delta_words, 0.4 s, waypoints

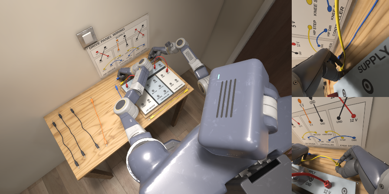R -1 907 740, -58 68 -45, -62 0 79, 1, tips 16 35 124, 16 57 126, 6 45 64, -10 43 57, -22 41 52. L -181 943 601, -41 83 -38, 68 0 -73, 4, tips 15 -31 125, 16 -57 127, 6 -44 74, -10 -41 65, -21 -39 60. Base. Camera 957, -3 89 45, 100 3 0

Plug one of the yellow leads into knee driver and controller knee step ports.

R right 0 close 1t501508498i502492497m500500500r500500500l501500500 L down 2 near 1 tipaway 0 close 4t502480494i503519492m500500497r500500497l501500497 B500500500
